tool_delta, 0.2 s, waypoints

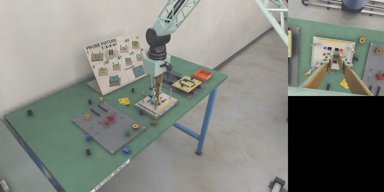R 66 648 915, 0 100 0, -67 0 -74, 21. Base. Camera 710, 1 57 82, 100 -1 0

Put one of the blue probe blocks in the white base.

R500501489 B500500500
